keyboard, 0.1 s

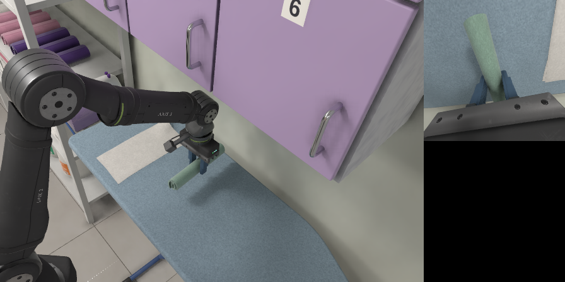R 12 813 685, 1 100 0, -74 1 67, 32. Camera 1770, 5 72 70, 100 -6 0

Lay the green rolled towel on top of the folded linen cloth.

> a20 r1 w14 x5
